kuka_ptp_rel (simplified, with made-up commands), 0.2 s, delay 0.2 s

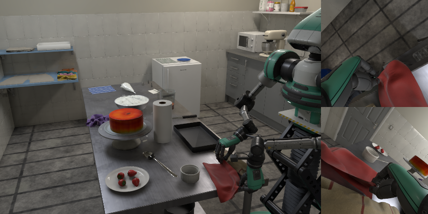R joints 25 30 -62 109 -18 -68 74, 467 -41 868, 33 3 -94, 94 -2 33, 0, tips 15 39 125, 19 52 126, 4 50 127, -13 47 122, -28 49 109. L joints 65 45 -82 84 76 -74 129, 498 170 865, 0 -67 -74, 0 -74 67, 0, tips 16 -42 125, 22 -51 126, 3 -48 125, -13 -47 121, -27 -49 109. Torso joints 345. Base. Camera 1152 1011 1594, -31 -89 -34, -94 33 -1

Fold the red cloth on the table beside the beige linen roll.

R: PTP_REL {A1 0.12, A2 -0.05, A3 0.13, A4 -0.49, A5 0.39, A6 0.35, A7 -0.15}
L: PTP_REL {A1 -0.38, A2 -0.42, A3 -0.07, A4 -0.74, A5 -0.20, A6 0.45, A7 -0.26}
L: GRIP(0.2)
